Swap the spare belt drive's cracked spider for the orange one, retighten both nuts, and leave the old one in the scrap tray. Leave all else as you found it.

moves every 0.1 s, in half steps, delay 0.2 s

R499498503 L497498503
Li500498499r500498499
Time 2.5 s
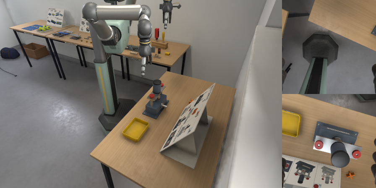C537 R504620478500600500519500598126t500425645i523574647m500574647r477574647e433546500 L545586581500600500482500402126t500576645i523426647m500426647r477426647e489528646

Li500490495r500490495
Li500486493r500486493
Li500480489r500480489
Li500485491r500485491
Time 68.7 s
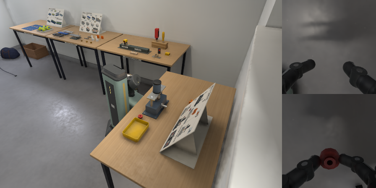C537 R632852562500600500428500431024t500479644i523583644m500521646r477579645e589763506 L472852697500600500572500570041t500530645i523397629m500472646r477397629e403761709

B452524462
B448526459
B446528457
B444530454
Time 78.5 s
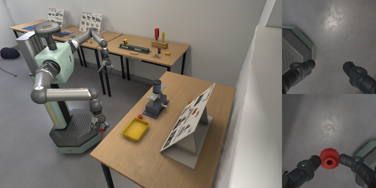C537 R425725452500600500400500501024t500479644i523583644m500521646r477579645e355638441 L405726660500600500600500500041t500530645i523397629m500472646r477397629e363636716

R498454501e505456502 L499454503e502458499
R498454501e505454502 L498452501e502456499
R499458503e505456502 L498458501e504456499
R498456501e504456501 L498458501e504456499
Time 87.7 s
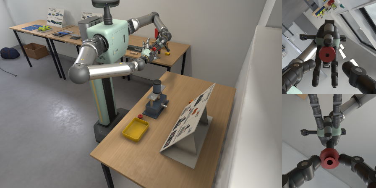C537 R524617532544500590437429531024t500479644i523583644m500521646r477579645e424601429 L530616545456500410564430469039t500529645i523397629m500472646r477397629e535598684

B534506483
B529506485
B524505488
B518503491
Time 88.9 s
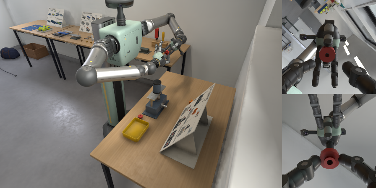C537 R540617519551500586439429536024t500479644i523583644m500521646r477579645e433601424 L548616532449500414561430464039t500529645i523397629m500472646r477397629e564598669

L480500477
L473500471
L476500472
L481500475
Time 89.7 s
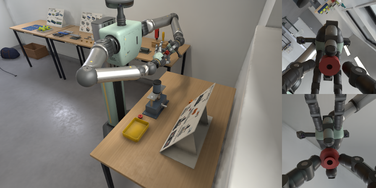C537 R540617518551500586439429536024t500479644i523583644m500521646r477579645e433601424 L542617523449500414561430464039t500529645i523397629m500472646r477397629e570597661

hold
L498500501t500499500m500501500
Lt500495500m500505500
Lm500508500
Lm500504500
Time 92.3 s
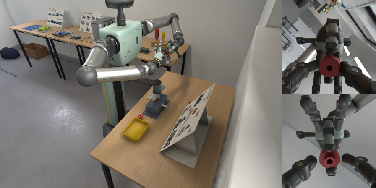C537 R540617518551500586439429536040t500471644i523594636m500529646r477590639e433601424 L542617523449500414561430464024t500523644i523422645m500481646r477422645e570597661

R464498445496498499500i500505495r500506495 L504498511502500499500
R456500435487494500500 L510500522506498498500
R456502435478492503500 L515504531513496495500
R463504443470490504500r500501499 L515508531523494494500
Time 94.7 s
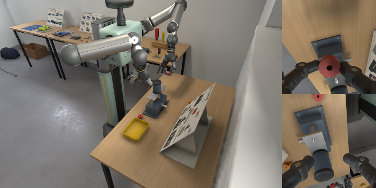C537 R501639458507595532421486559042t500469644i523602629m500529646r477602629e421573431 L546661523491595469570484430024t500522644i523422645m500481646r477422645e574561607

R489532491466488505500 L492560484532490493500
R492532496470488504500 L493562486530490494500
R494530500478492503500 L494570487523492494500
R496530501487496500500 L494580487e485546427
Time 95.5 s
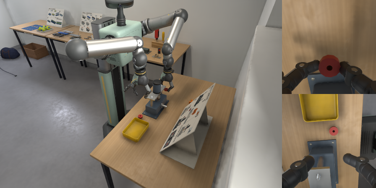C537 R497653453500600500414500551042t500469644i523602629m500529646r477602629e428570431 L543691516500600500576501435024t500522644i523422645m500481646r477422645e568574570

L497522503
L496518501
L498514501
L503508501
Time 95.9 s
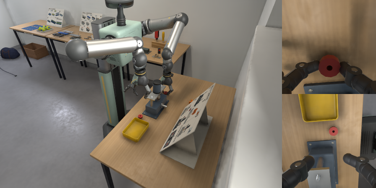C537 R497653453500600500414500551042t500469644i523602629m500529646r477602629e428570431 L543697516500600500576500435024t500522644i523422645m500481646r477422645e569578568

hold
hold
hold
hold
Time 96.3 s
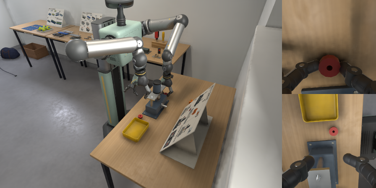C537 R497653453500600500414500551042t500469644i523602629m500529646r477602629e428570431 L543699516500600500576500435024t500522644i523422645m500481646r477422645e569579568

hold
R501498504 L501498504
hold
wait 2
L499500503t500479492m500530487
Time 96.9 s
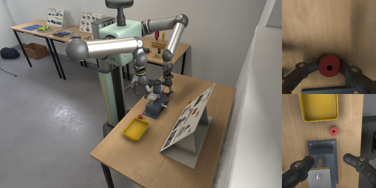C537 R497653453500600500414500551042t500469644i523602629m500529646r477602629e428570431 L543699516500600500576500435024t500522644i523422645m500481646r477422645e569579568

L499502503502500499500t500492497m500512496
L499500503t500501500m500501500
L499496503m500500499
Lt500501500
Lm500500499
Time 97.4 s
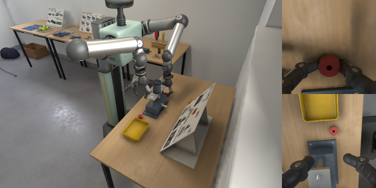C537 R497653453500600500414500551042t500469644i523602629m500529646r477602629e428570431 L543699516500600501576500435027t500524644i523422645m500479646r477422645e569579568

Lt500502500m500498500
Lt500506500i500493496m500493500r500493496
Lt500507500i500486492m500493500r500486492
Lt500504500i500484490r500484490
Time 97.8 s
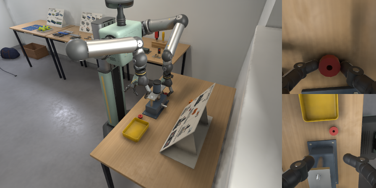C537 R497653453500600500414500551042t500469644i523602629m500529646r477602629e428570431 L543699516500600501576500435031t500526645i523422645m500477646r477422645e569579568

L499496503i500487491r500487491
L499486503i500490493r500490493
L499472503i500493495r500493495
L498454501i500495496r500495496
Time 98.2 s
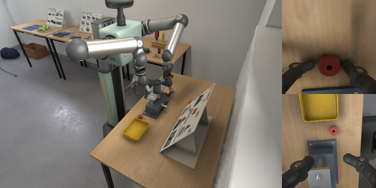C537 R497653453500600500414500551042t500469644i523602629m500529646r477602629e428570431 L543699516500600501576500435042t500530645i523405635m500471646r477405635e569578568

L497438499i500496497r500496497
L494420494e486446515
L491404486500498500500e479440513
L484400478500496500500e474442509
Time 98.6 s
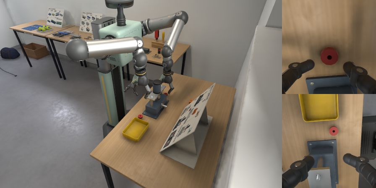C537 R497653453500600500414500551042t500469644i523602629m500529646r477602629e428570431 L543688516500600500576500435042t500530645i523398629m500471646r477398629e567569572

L477402470500494500500
L474406462500494500500
L472410455500494500500
L468418450500492500500
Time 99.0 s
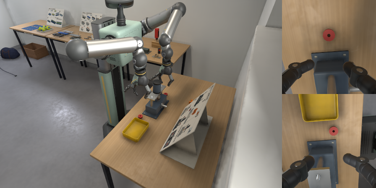C537 R497653453500600500414500551042t500469644i523602629m500529646r477602629e428570431 L539666510500600500578500438042t500530645i523397629m500471646r477397629e561557573

L463422443500490500500
L460428438500490500500
L459436436500492500500e436476454
L460450440500492500500
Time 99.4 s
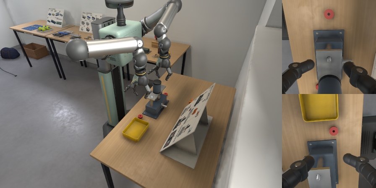C537 R497653453500600500414500551042t500469644i523602629m500529646r477602629e428570431 L532648497500600500582500443042t500530645i523397629m500471646r477397629e550551566

L464464445500492500500
L476488460498494501500
L487506479498496501500
L496508493
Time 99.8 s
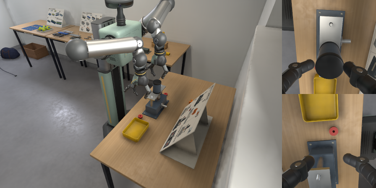C537 R497653453500600500414500551042t500469644i523602629m500529646r477602629e429570431 L523638484500600501586500448042t500530645i523397629m500471646r477397629e539549557

hold
hold
hold
Lm500500501
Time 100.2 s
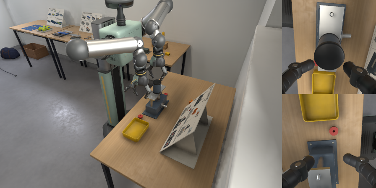C537 R497653453500600500414500551042t500469644i523602629m500529646r477602629e429570431 L523640482500600500586500449042t500530645i523397629m500471646r477397629e538550555

Lt500507502i500504503m500494502r500504503
Lt500521505i500513510m500483504r500513510
Lt500536503i500522514m500467502r500522514
Lt500535499i500523513m500466499r500523513
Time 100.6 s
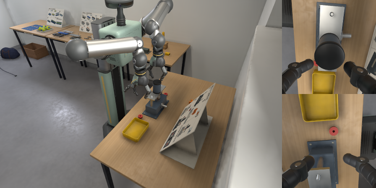C537 R497653453500600500414500551042t500469644i523602629m500529646r477602629e429570431 L522640482500600500586500449055t500537647i523402633m500464648r477402633e538550556

Lt500528495i500517508r500517508
Li500509504m500485497r500509504
Lt500509497
Lt500504499
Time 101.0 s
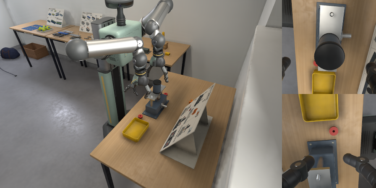C537 R497653453500600500414500551042t500469644i523602629m500529646r477602629e429570431 L522640482500600500586500449124t500572646i523425646m500430648r477425646e538550556

Lt500501500i500502501m500500499r500502501
L499512503t500492500i500505500m500504500r500505500
L499530503t500488500i500508500m500507500r500508500
L501542502t500489500i500510500m500509500r500510500
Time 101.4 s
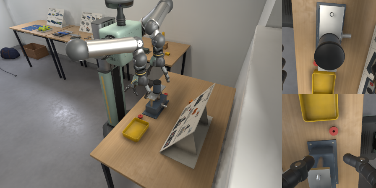C537 R497653453500600500414500551042t500469644i523602629m500529646r477602629e429570431 L522641482500600500586500449126t500573645i523428647m500428647r477428647e538551555

L501548502t500492500i500510500m500510500r500510500
L499544503t500493500i500510500m500511500r500510500
L499538503i500510500m500511500r500510500
L499522504t500495500i500511500m500511500r500511500
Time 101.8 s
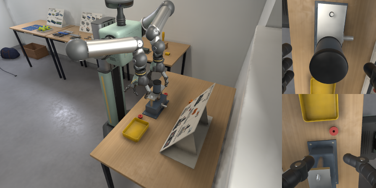C537 R497653453500600500414500551042t500469644i523602629m500529646r477602629e429570431 L523651481500600500586500449103t500561646i523441647m500440647r477441647e541556553

L499506504t500495499i500511500m500511500r500511500
Lt500493499i500511500m500511500r500511500
Lt500492499i500511500m500511500r500511500
Lt500491500i500511500m500511500r500511500
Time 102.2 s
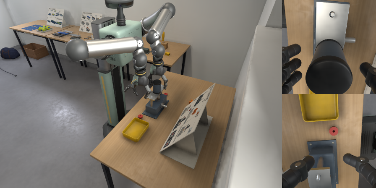C537 R497653453500600500414500551042t500469644i523602629m500529646r477602629e429570431 L523654482500600500586500449083t500555645i523454647m500454647r477454647e542558552

Lt500491500i500512500m500511500r500512500
Lt500490500i500512500m500512500r500512500
Lt500490500i500512500m500512500r500512500
Lt500490500i500507500m500500499r500507500
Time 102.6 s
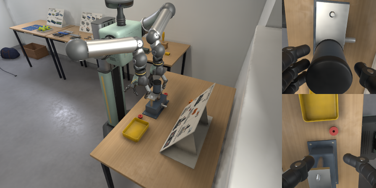C537 R497653453500600500414500551042t500469644i523602629m500529646r477602629e429570431 L523654482500600500586500449061t500545645i523468647m500466647r477467647e542558552

Lt500490500i500506500r500506500
Lt500489500i500504500r500504500
Lt500488500
Lt500492498i500506498m500507499r500505498
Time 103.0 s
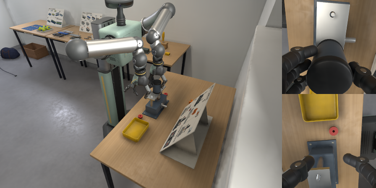C537 R497653453500600500414500551042t500469644i523602629m500529646r477602629e429570431 L523654482500600500586500449051t500535645i523475647m500466646r477476647e542558552

Lt500479493i500514495m500515497r500513495
Lt500467486i500521492m500522495r500520493
Lt500465485m500521495
Lt500464485i500521493m500522495r500520494
Lm500523495
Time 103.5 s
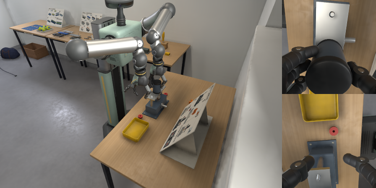C537 R497653453500600500414500551042t500469644i523602629m500529646r477602629e429570431 L523654481500600500586500449047t500532645i523477646m500467646r477478646e542558552

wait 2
Rt500502500i500501500m500498500 L497480503
Rt500500501m500500501 L497462503
Rt500509498i500498502m500487497r500498502 L499448503
R500496506t500501500i500499501m500499500r500501500 L500436506
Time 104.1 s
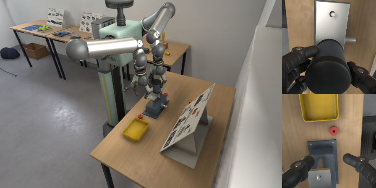C537 R497653453500600500414500551041t500470645i523604628m500528646r477602629e429570431 L522652481500600500586500449047t500532645i523477647m500467647r477478647e541557553

R510492518498500501500t500501500m500499500 L503432520
R524492532t500512497i500498502m500484495r500498502 L510434537
R545500552t500500501i500500499m500501501r500500499e563466512 L521442562e519462555
R561512568t500499501e586466517 L529452583e532464569
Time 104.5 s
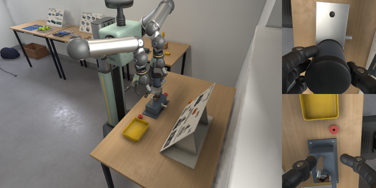C537 R500653456500600500414500551029t500474644i523602630m500521645r477601630e433567431 L523639485500600500586500449047t500532645i523477647m500467647r477478647e541550559

R566520575i500502498e598476519 L533466595e542474579
R563526571i500502498r500502498e594488521 L533480596e544484578
R558530565r500502498e592496521 L531488597e543490581
R551534561e586504523 L528490600e540494586
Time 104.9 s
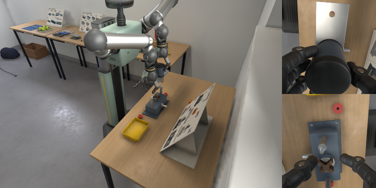C537 R514657471499600499414500551033t500474645i523600632m500524647r477599633e454561436 L531633504500600499586500449047t500532645i523477647m500467647r477478647e551544576

R535532547 L528494598e536498587
R522530533r500505496 L530498600e532502588
R510526516i500503498 L527500592e525506585
R502522506r500504496 L524500583e518508576
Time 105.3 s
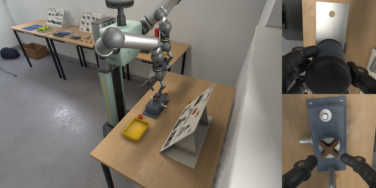C537 R523664481499600499414500551034t500474645i523598633m500525647r477598633e469562440 L538633526500600499586500449047t500532645i523477647m500467647r477478647e560544597

R498512501i500504496r500503497 L516498560e511506556
Rr500503497 L509496537e507504532
Ri500502498 L504494518e502502512
Le498498501
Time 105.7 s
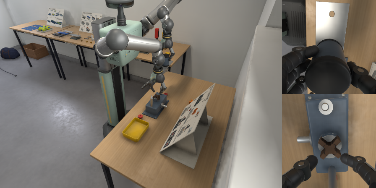C537 R524668482500600500414500551034t500474645i523602630m500525647r477599632e471564440 L542634540500600500586500449047t500532645i523477647m500467647r477478647e563545610

hold
hold
hold
hold
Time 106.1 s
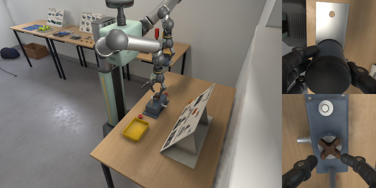C537 R523668481500600500414500551034t500474645i523603629m500525647r477600631e471564440 L543634540500600500586500449047t500532645i523477647m500467647r477478647e563545611

R497512503
R495524504
R494530502
R496530501
R496526501
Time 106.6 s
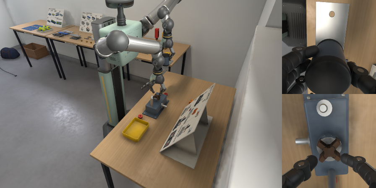C537 R523671482500600500414500551034t500474645i523603629m500525647r477600631e472567439 L543634540500600500586500449047t500532645i523477647m500467647r477478647e563545611

R496520501
R498510501
R499502503
hold
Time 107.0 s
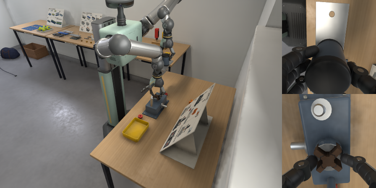C537 R523677482500600500414500551034t500474645i523603629m500525647r477600631e474570439 L543634540500600500586500449047t500532645i523477647m500467647r477478647e563545611

hold
Rt500502500m500498500r500502498
Rt500505500m500494500
Rt500508500m500491500
Rt500505500m500495500
